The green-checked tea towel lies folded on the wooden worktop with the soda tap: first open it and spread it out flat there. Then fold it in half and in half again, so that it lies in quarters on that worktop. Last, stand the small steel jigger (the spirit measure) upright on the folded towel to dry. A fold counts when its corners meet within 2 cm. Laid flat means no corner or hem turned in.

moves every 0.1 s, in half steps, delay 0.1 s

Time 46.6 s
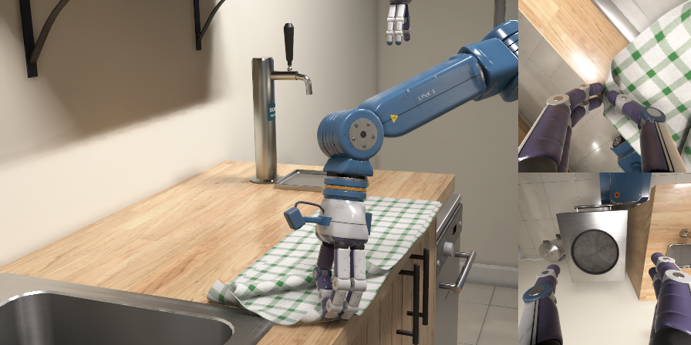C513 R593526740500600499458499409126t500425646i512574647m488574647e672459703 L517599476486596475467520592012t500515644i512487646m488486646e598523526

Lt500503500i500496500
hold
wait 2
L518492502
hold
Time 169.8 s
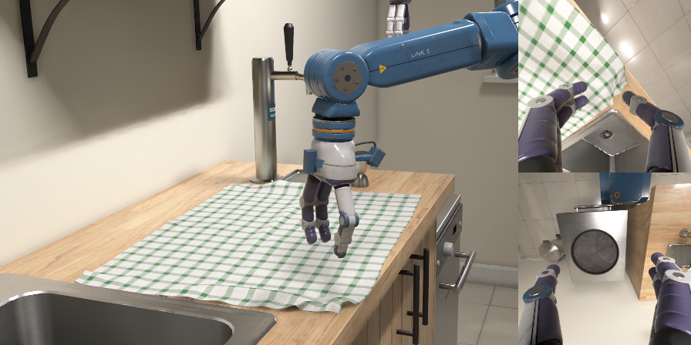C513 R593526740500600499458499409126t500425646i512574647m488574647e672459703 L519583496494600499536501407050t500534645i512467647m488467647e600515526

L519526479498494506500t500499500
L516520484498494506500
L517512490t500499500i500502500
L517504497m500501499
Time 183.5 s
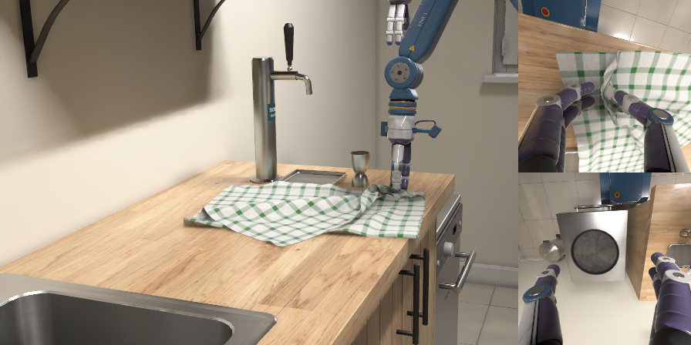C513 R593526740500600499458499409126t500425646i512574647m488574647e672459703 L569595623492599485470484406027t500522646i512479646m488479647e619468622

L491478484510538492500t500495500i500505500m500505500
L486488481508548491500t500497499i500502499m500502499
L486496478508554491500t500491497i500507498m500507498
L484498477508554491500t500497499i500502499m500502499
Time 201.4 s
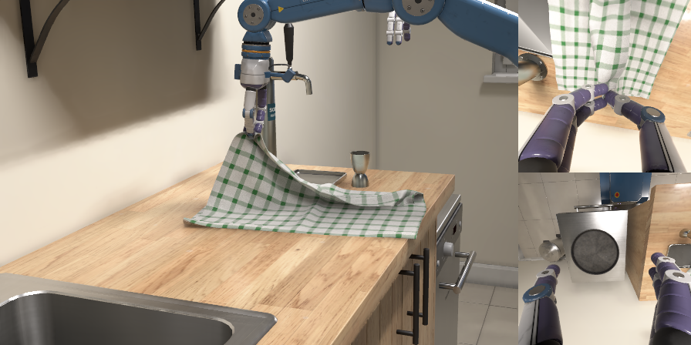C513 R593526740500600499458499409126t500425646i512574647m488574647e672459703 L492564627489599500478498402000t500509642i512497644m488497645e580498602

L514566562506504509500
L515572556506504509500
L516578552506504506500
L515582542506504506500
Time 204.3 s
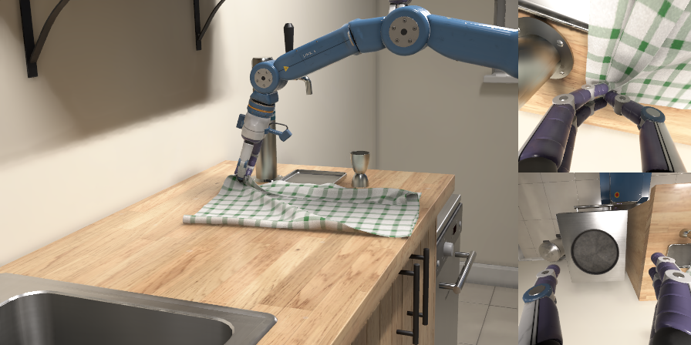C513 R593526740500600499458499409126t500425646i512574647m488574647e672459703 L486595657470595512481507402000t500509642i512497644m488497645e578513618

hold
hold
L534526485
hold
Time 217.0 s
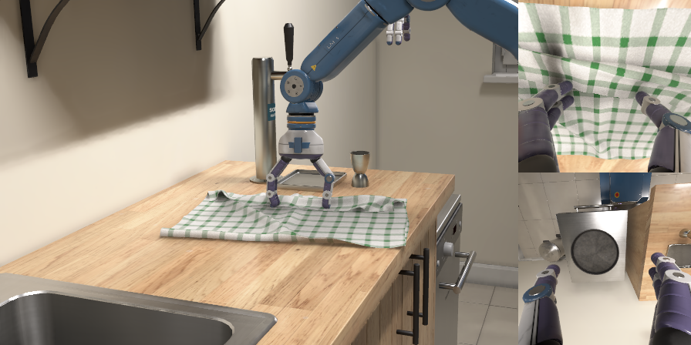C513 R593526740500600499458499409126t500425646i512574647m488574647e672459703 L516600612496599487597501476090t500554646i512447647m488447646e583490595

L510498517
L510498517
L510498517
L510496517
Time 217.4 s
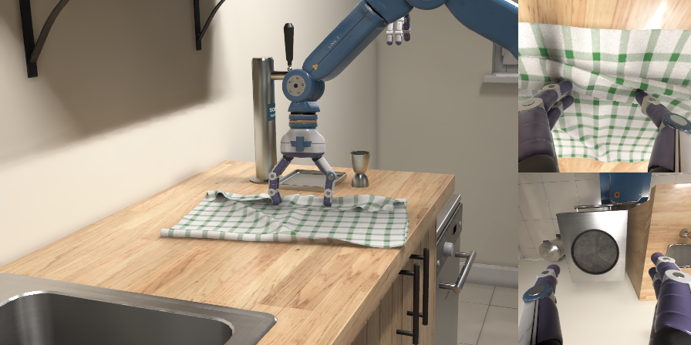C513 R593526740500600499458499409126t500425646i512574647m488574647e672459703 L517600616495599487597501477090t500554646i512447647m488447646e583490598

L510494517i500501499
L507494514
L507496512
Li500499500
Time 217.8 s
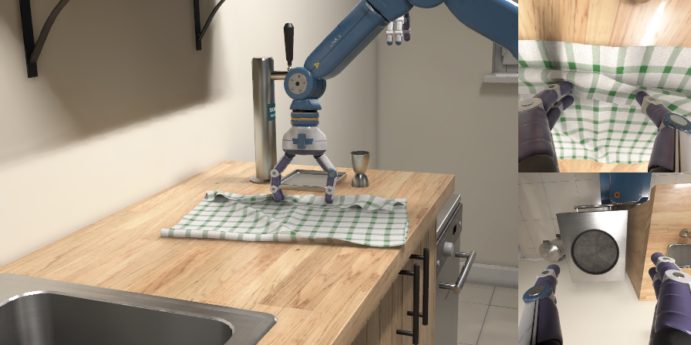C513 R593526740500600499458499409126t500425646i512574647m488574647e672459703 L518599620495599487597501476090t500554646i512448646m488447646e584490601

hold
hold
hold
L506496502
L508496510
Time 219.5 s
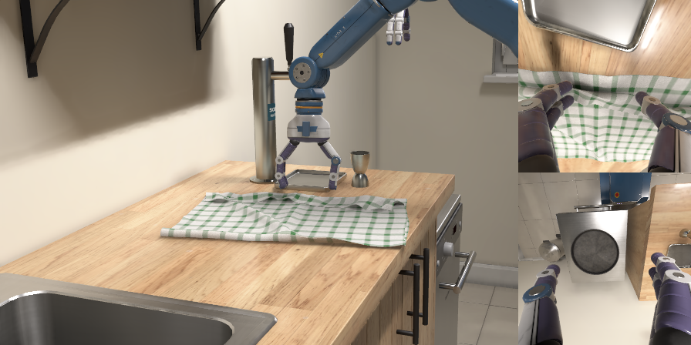C513 R593526740500600499458499409126t500425646i512574647m488574647e672459703 L521594630495599487597501476090t500554646i512447646m488447646e589487609

L491478453
L492486458
L496492473
hold
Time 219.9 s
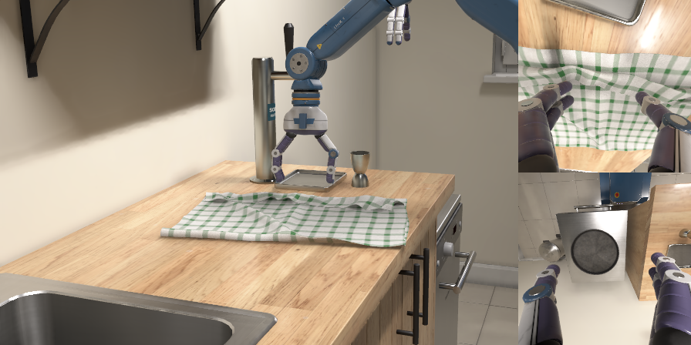C513 R593526740500600499458499409126t500425646i512574647m488574647e672459703 L519589622495599487597501476090t500554646i512447646m488447646e588484602

hold
hold
L497508486499506502500
L491518474500514500500
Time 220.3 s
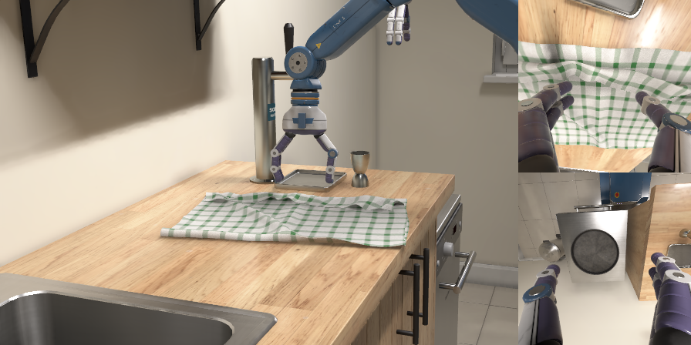C513 R593526740500600499458499409126t500425646i512574647m488574647e672459703 L519589621495599487597501476090t500554646i512447646m488447646e588484601

L488528468500518500500
L488532468502518501500
L494528477499512502500
L499522490499506502500
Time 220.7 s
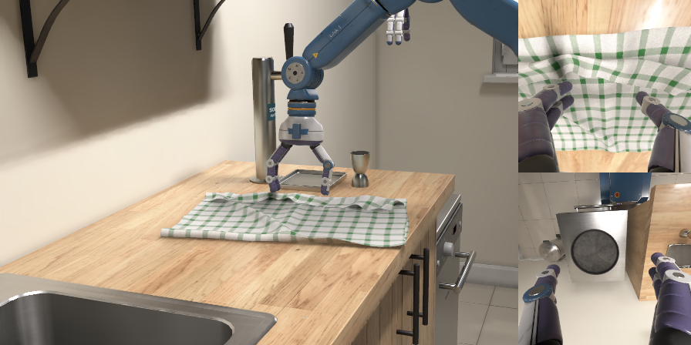C513 R593526740500600499458499409126t500425646i512574647m488574647e672459703 L515594616494599488594501465090t500554646i512447646m488447646e585488597

L504518498
L505514503
L507510507
L508504513
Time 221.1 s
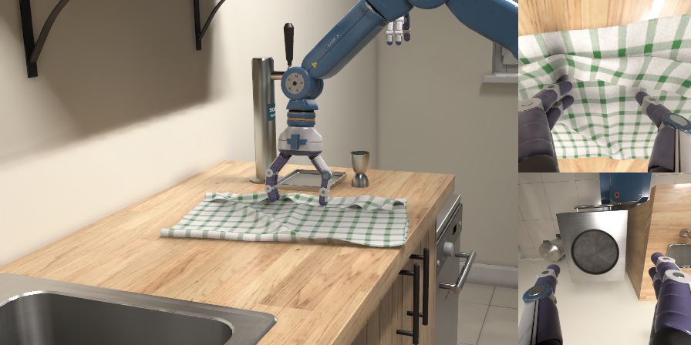C513 R593526740500600499458499409126t500425646i512574647m488574647e672459703 L515599616493599488593502463090t500554646i512447646m488447646e584490598

L510500517
L509498518
L509496518
L509496518
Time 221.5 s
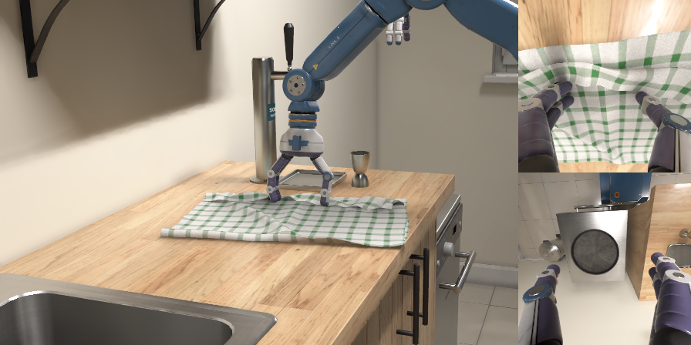C513 R593526740500600499458499409126t500425646i512574647m488574647e672459703 L516600620493599488593502463090t500554646i512447646m488447646e584490601

L509498518
L509498518
L509496518
L509496518
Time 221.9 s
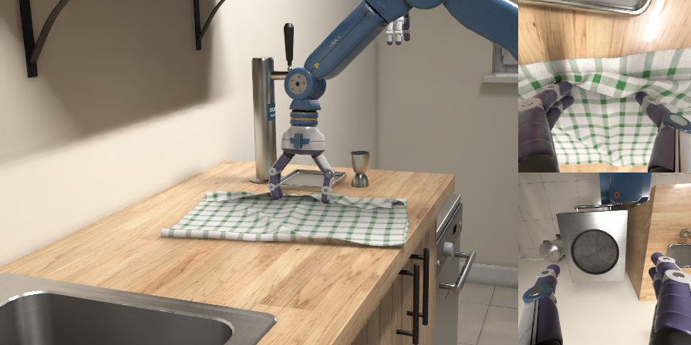C513 R593526740500600499458499409126t500425646i512574647m488574647e672459703 L517600624493599488593502463090t500554646i512447646m488447646e585490605

L509498518
L509498518i500500501
L509496518
L511496519i500501501
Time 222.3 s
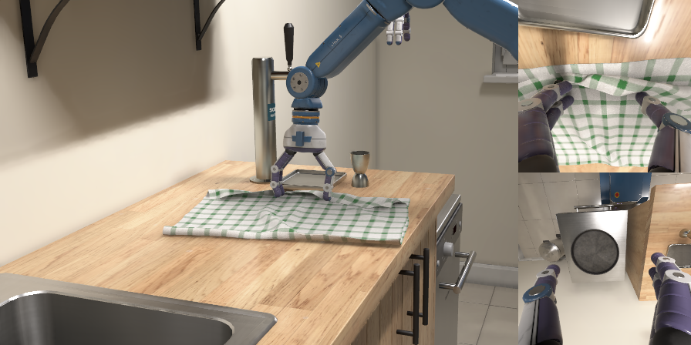C513 R593526740500600499458499409126t500425646i512574647m488574647e672459703 L518599629493599488593502463090t500554646i512447646m488447646e586490609

L508498520
L508498520
L509498518
L509496518
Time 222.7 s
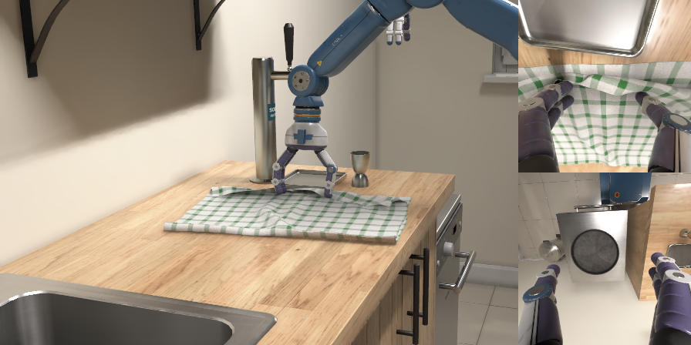C513 R593526740500600499458499409126t500425646i512574647m488574647e672459703 L520599633493599488593502463090t500554646i512447647m488447646e587491612

L509488518i500500499
L509476516
L506462506i500499499
L505452496i500499500
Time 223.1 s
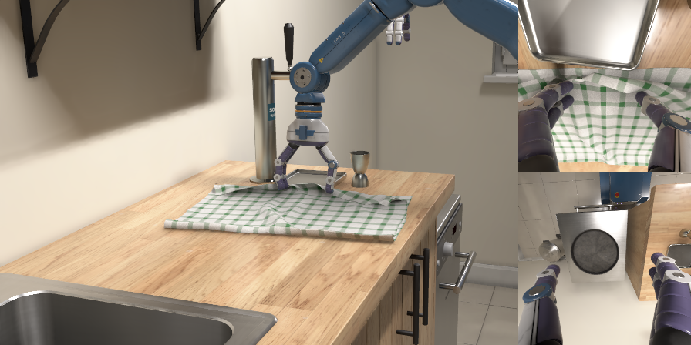C513 R593526740500600499458499409126t500425646i512574647m488574647e672459703 L521597637493599488593502463090t500554646i512448647m488447646e589490615

L502452487
L500460483
L501478488
L502490494
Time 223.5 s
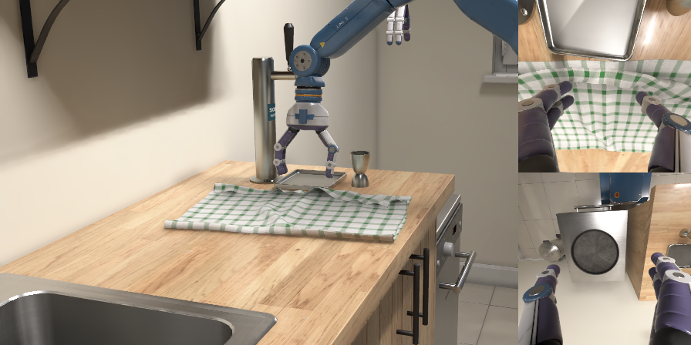C513 R593526740500600499458499409126t500425646i512574647m488574647e672459703 L520588636493599488593502463090t500554646i512447647m488447646e591485613

hold
hold
L504498483504484501500t500494500i500506500m500505500
L504498466510466499500t500490500i500510500
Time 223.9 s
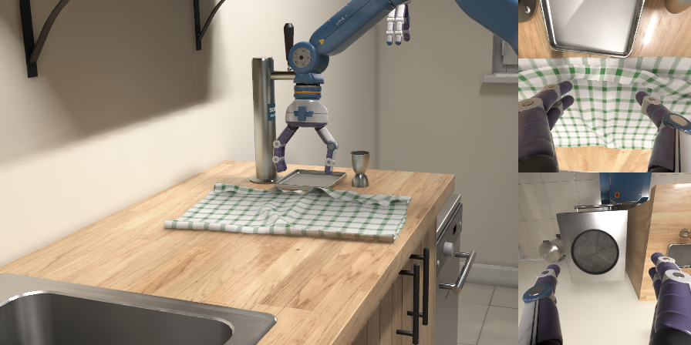C513 R593526740500600499458499409126t500425646i512574647m488574647e672459703 L520587636493599488593502463090t500554646i512447647m488447646e591485612

L503496449514448497500t500496500i500505500m500505500
L503496442514440497500i500505500m500505500
L506496441511436498500t500501500i500503500m500505500
L507498450508436498500m500505500
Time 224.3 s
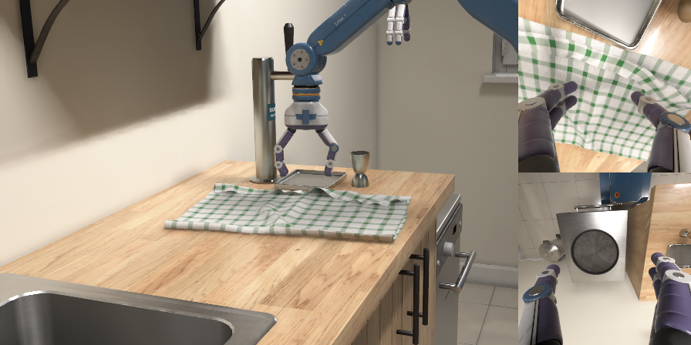C513 R593526740500600499458499409126t500425646i512574647m488574647e672459703 L520587627498600495600502496078t500548646i512454647m488452646e589483602

L512502457503432502500t500497499
L513504466498432503500t500496499
L517506471494432506500t500499500i500502500m500502500
L519506472494432506500t500494500i500506500m500506500
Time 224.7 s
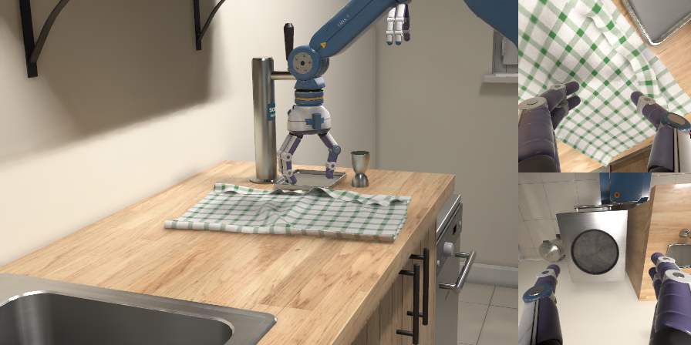C513 R593526740500600499458499409126t500425646i512574647m488574647e672459703 L522588619498600498591502542072t500546645i512456647m488457646e589482592

L518504473496432507500t500499500i500501500m500500501
L518506473496434507500t500499500i500499500m500499500
L517506475496442507500m500497500
L513502480496456507500
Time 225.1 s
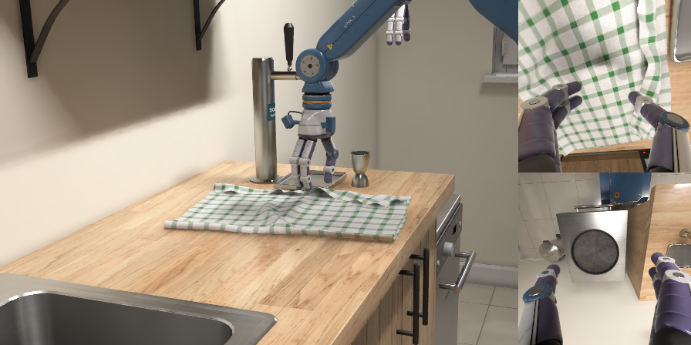C513 R593526740500600499458499409126t500425646i512574647m488574647e672459703 L525589614496600494560507580068t500543645i512459647m488459647e590480589

L509500487496474502500
L504500493497490501500
hold
hold
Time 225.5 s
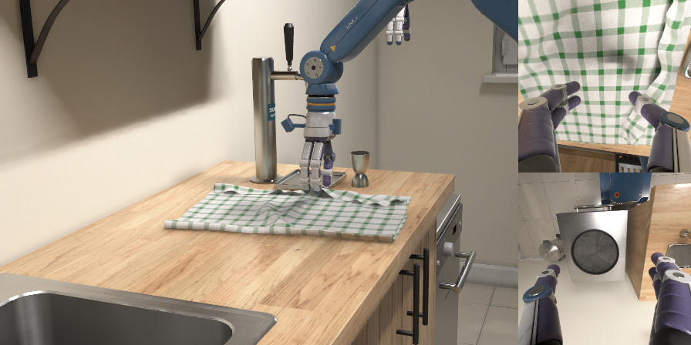C513 R593526740500600499458499409126t500425646i512574647m488574647e672459703 L526590611496599491542510590070t500544645i512458647m488457647e591480589

L494504501
L484512506
L475520512
L473526515
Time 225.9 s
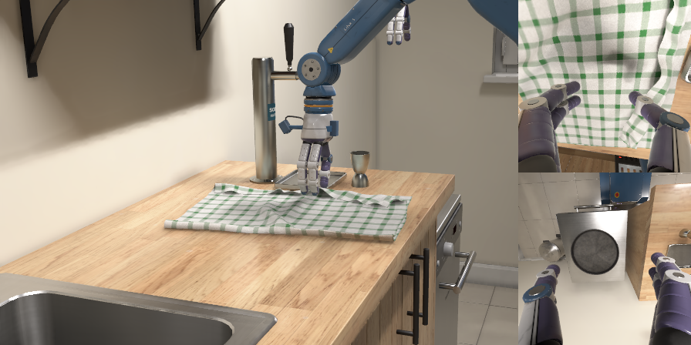C513 R593526740500600499458499409126t500425646i512574647m488574647e672459703 L524592612496599490542511590070t500544645i512457647m488457647e589482591

L480526515
L490520515
L501512513
L509506511
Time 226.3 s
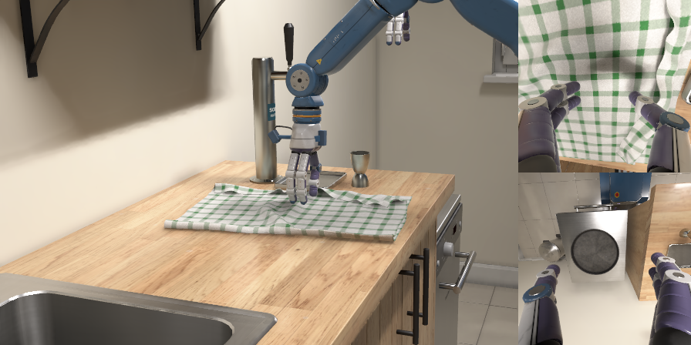C513 R593526740500600499458499409126t500425646i512574647m488574647e672459703 L519597616496599490542511590070t500544645i512457647m488457647e585487596

L512502511
L511498512
L511494512
L511492512
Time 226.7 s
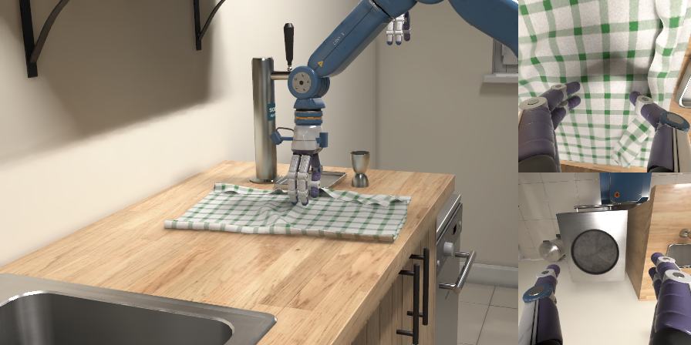C513 R593526740500600499458499409126t500425646i512574647m488574647e672459703 L520598620496599490542511590070t500544645i512457647m488457647e585488599

L511492512
L511494512
L511496512
L513496513
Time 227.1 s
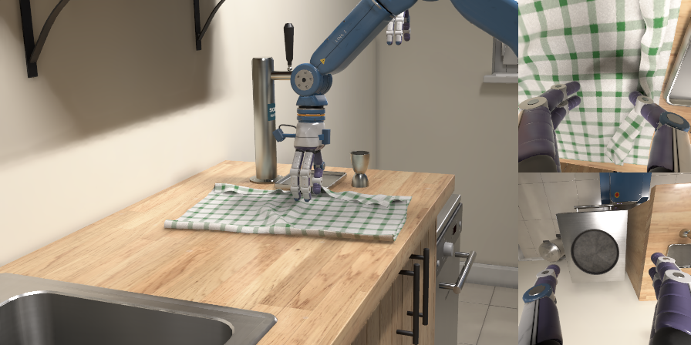C513 R593526740500600499458499409126t500425646i512574647m488574647e672459703 L522597623495599490542511590070t500544645i512457647m488457647e587487602

L513498513
L512500511
L512502508
L511502505
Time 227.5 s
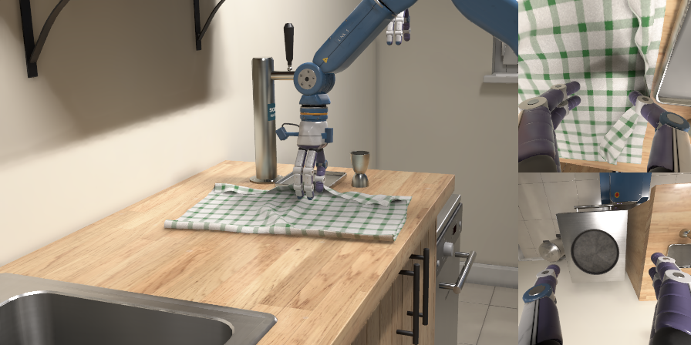C513 R593526740500600499458499409126t500425646i512574647m488574647e672459703 L523597626495599490542511590070t500544645i512457647m488457647e588486605

L508500503
hold
hold
hold
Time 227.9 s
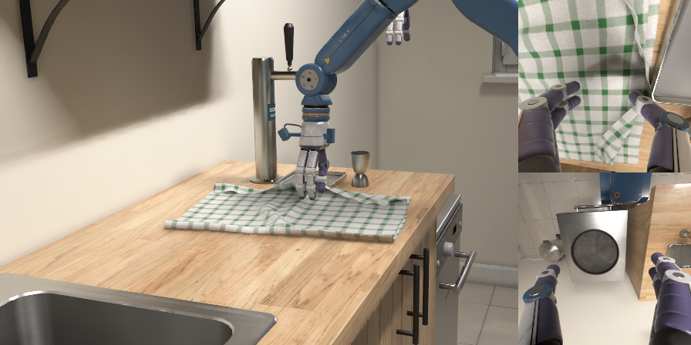C513 R593526740500600499458499409126t500425646i512574647m488574647e672459703 L524598627496599490542511590070t500544645i512457647m488457647e588486606

hold
L509498497
L515498496
L521498495
L525498495
L527498496
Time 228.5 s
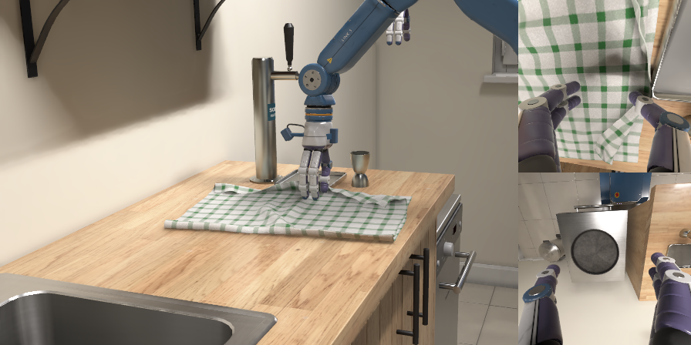C513 R593526740500600499458499409126t500425646i512574647m488574647e672459703 L527598627496599490542511590070t500544645i512457647m488457647e589485606

L527498496
L527498496
L528498497
L528498497
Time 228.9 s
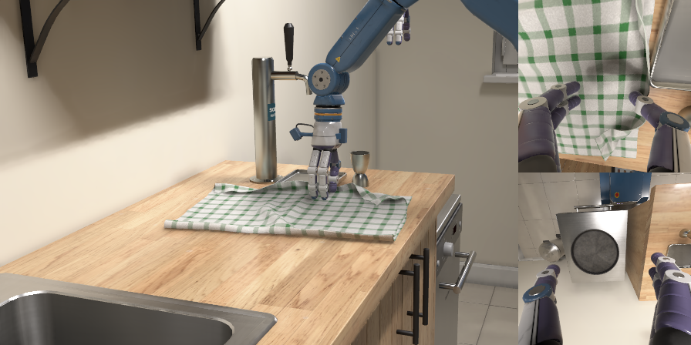C513 R593526740500600499458499409126t500425646i512574647m488574647e672459703 L531598627495599490542511590070t500544645i512457647m488457647e592482606

L528498495
L530498491
L528498490
L529498489
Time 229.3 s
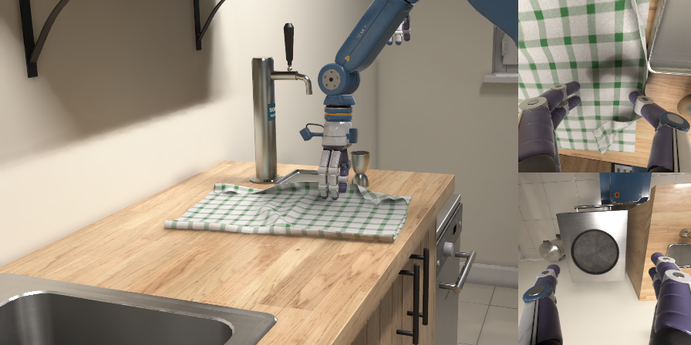C513 R593526740500600499458499409126t500425646i512574647m488574647e672459703 L537598626495599490542511590070t500544645i512457647m488457647e594479606

L529500489
L529498489
L529498489
L529498489
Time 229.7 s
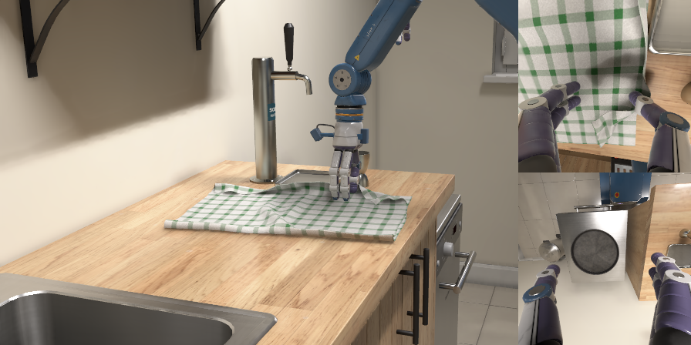C513 R593526740500600499458499409126t500425646i512574647m488574647e672459703 L543598625495599490542511590070t500544645i512457647m488457647e597477605

L529498486
L529498486
L528498487
L525498488
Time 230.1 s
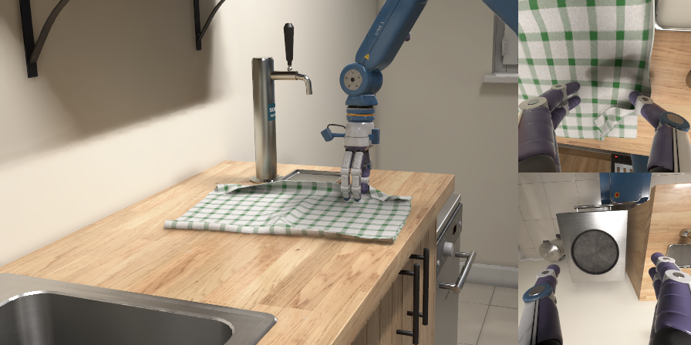C513 R593526740500600499458499409126t500425646i512574647m488574647e672459703 L548598622495599490542511590070t500544645i512457647m488457647e599474604

L521498490
hold
hold
hold
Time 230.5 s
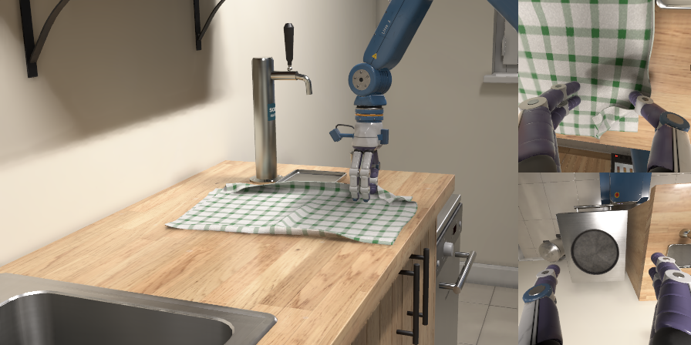C513 R593526740500600499458499409126t500425646i512574647m488574647e672459703 L552598621495599490542511590070t500544645i512457647m488457647e600473603

hold
L497496491
L491496484
L485496480
L480496477
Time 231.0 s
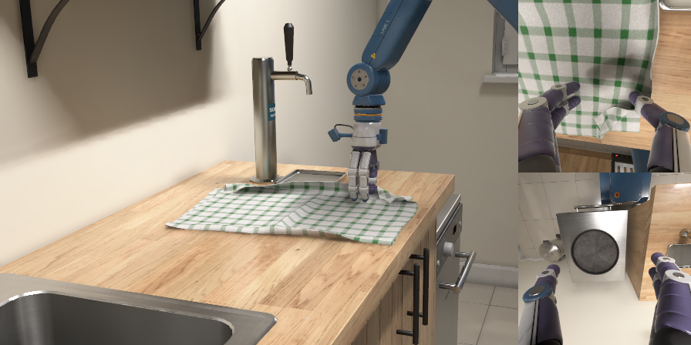C513 R593526740500600499458499409126t500425646i512574647m488574647e672459703 L551598620496599490542511590070t500544645i512457647m488457647e599473601

L481496471500500500500
L484498467
L486498464
L490500464
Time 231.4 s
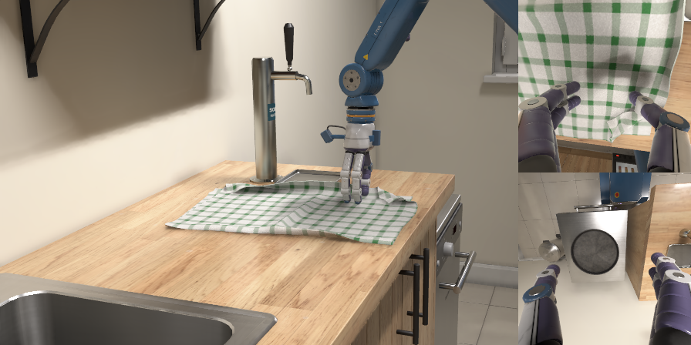C513 R593526740500600499458499409126t500425646i512574647m488574647e672459703 L546598615496600491542510590070t500544645i512457647m488457647e596475593

L494500462
L499500463
L502498468
L505498472
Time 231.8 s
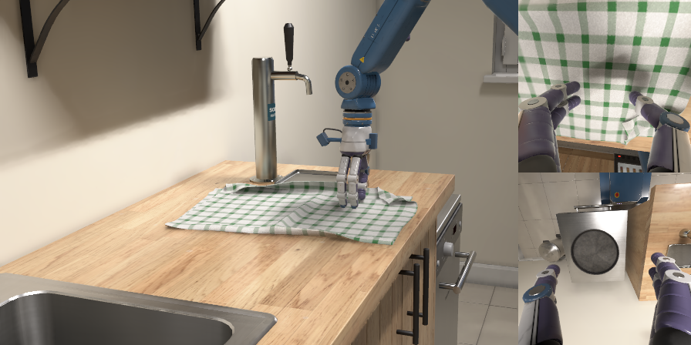C513 R593526740500600499458499409126t500425646i512574647m488574647e672459703 L544598609496600491542510590070t500544645i512457647m488457647e594476583

hold
hold
hold
L508500498
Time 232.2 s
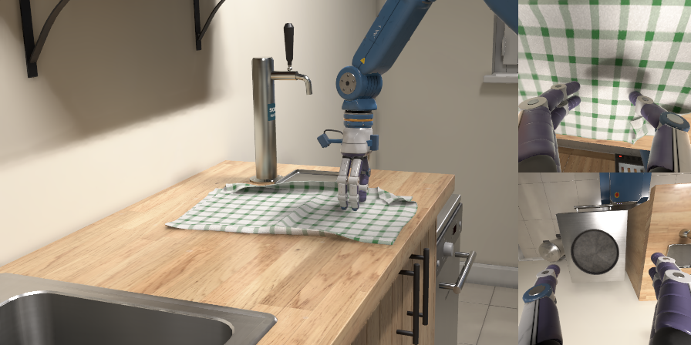C513 R593526740500600499458499409126t500425646i512574647m488574647e672459703 L544598606496600491542510590070t500544645i512457647m488457647e594477579

L512500503
L517498507
L519498511
L523498508
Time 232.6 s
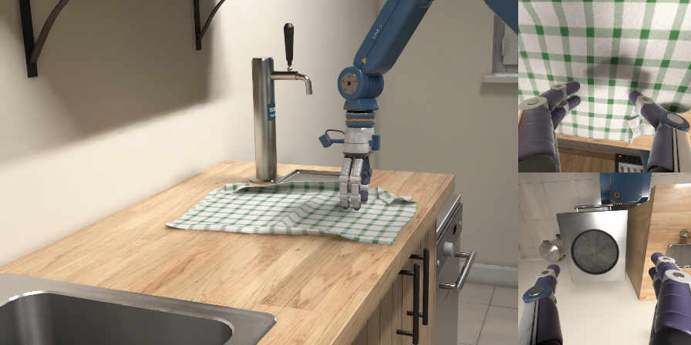C513 R593526740500600499458499409126t500425646i512574647m488574647e672459703 L545598607496599491542510590070t500544645i512457647m488457647e595476582

L524500504
L523498501
L524498500
L524498500
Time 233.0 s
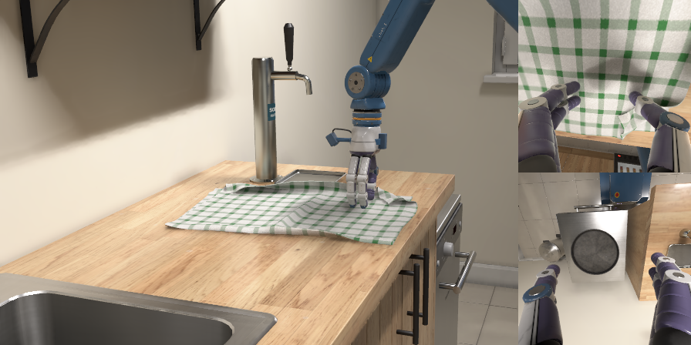C513 R593526740500600499458499409126t500425646i512574647m488574647e672459703 L549598610496599491542510590070t500544645i512457647m488457647e596474585

L524498500
L524496500498500499500
L524496497
L524496497499500497500
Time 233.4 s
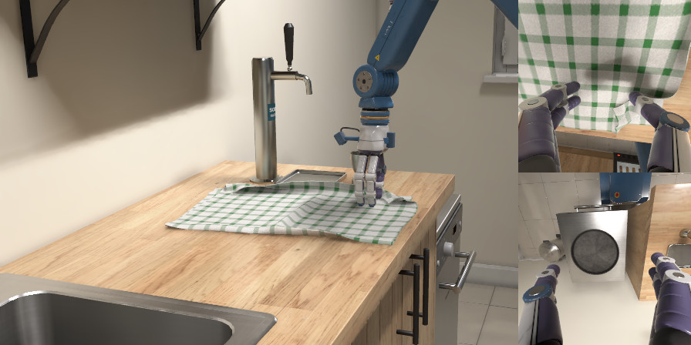C513 R593526740500600499458499409126t500425646i512574647m488574647e672459703 L554598611496599490542511590070t500544645i512457647m488457647e598472588

L524496497
L526496498498500499500
L526496498497500498500
L527496499
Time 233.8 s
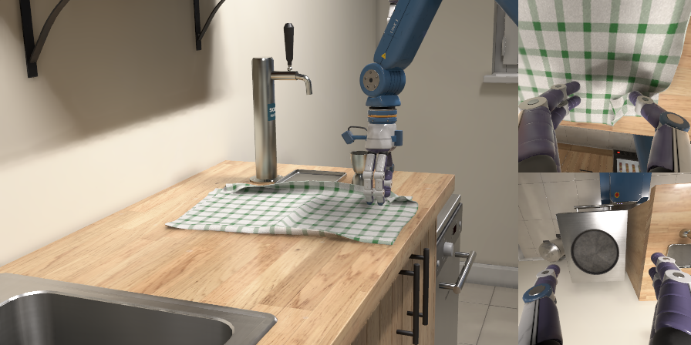C513 R593526740500600499458499409126t500425646i512574647m488574647e672459703 L558597612497599490542511590070t500544645i512457647m488457647e601471590

L527496499498500496500
L524496500
L518496498499500497500
L512498496
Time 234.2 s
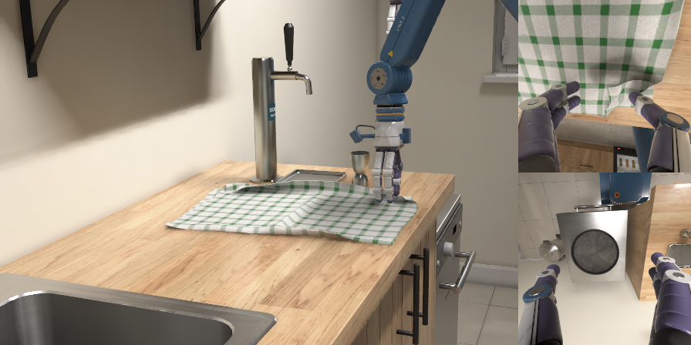C513 R593526740500600499458499409126t500425646i512574647m488574647e672459703 L563597613499599488543511590070t500544645i512457647m488457647e603469594

L506498494
hold
hold
hold
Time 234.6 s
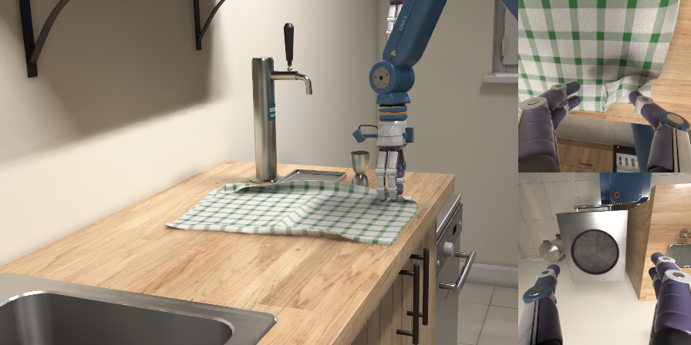C513 R593526740500600499458499409126t500425646i512574647m488574647e672459703 L564597613500599488543511590070t500544645i512457647m488457647e604468594

hold
hold
L502498494
hold
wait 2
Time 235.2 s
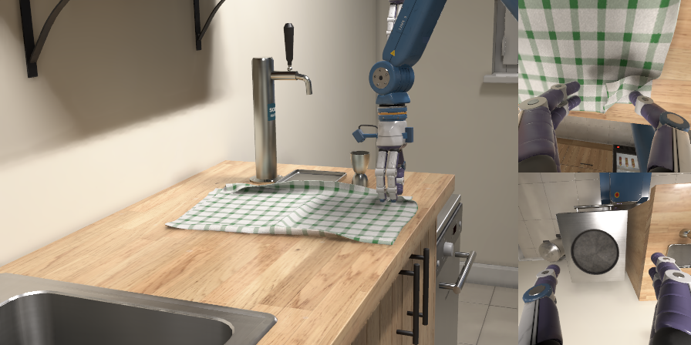C513 R593526740500600499458499409126t500425646i512574647m488574647e672459703 L564597613500599488543511590070t500544645i512457647m488457647e604468594

L499490497
L497480501501500503500
L493476507
L487478513502498504500
L476486518502500504500
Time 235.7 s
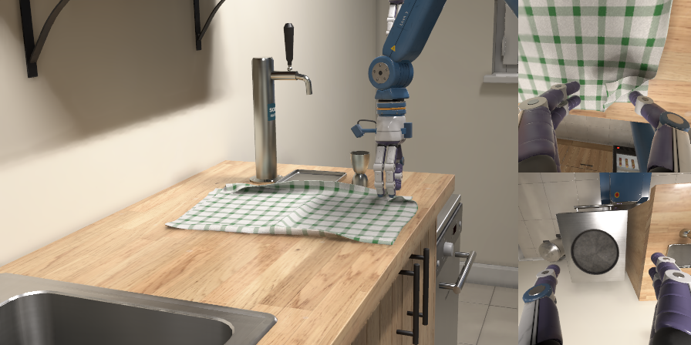C513 R593526740500600499458499409126t500425646i512574647m488574647e672459703 L563594614499599488543511590070t500544645i512457647m488457647e606467595

L469494520502500504500
L468502522502500504500
L472506520
L481514514
